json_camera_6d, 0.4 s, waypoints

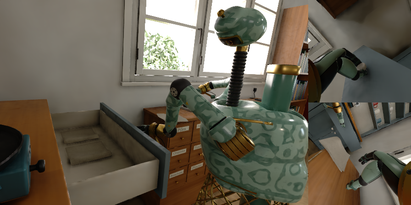R 217 -6 1166, -54 77 33, -79 -34 -51, 72, tips 13 -3 104, 18 82 105, 4 82 105. L -117 146 799, -97 22 -10, 15 22 -96, 16, tips 13 -26 104, 14 -55 105, 3 -53 105. Camera 1088, 7 -97 -22
{"right": {"position": [0.217, -0.006, 1.166], "rotation": [0.281, 0.537, -0.795, -0.794, -0.335, -0.507], "gripper": 0.072, "thumb": [0.013, -0.003, 0.104], "index": [0.018, 0.082, 0.105], "middle": [0.004, 0.082, 0.105]}, "left": {"position": [-0.117, 0.146, 0.799], "rotation": [0.190, 0.949, 0.251, 0.153, 0.224, -0.962], "gripper": 0.016, "thumb": [0.013, -0.026, 0.104], "index": [0.014, -0.055, 0.105], "middle": [0.003, -0.053, 0.105]}}

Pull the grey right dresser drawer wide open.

{"right": {"position": [0.217, -0.006, 1.166], "rotation": [0.281, 0.538, -0.795, -0.793, -0.335, -0.508], "gripper": 0.073, "thumb": [0.013, -0.003, 0.104], "index": [0.018, 0.082, 0.105], "middle": [0.004, 0.082, 0.105]}, "left": {"position": [-0.113, 0.145, 0.801], "rotation": [0.188, 0.949, 0.254, 0.153, 0.227, -0.962], "gripper": 0.002, "thumb": [0.014, -0.026, 0.104], "index": [0.014, -0.054, 0.105], "middle": [0.003, -0.052, 0.105]}}
